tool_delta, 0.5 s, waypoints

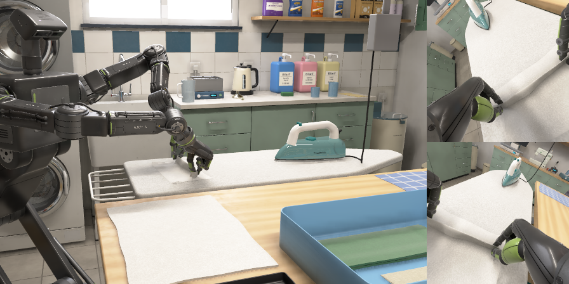R -52 440 1370, -14 96 24, 92 4 38, 0, tips 14 36 125, 17 51 125, 7 44 66, -10 42 58, -21 41 52. L -130 437 1538, -18 98 -10, -91 -21 -37, 0, tips 11 -39 124, 18 -51 125, 6 -44 66, -10 -42 58, -22 -41 53. Camera 462, 0 24 97, 100 -1 0

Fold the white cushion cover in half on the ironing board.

R498507498482499496519t501487500i498520500m500500507r500498506l501498507 L498492500528500501518t505515500i497481500m500500507r500501507l500501506
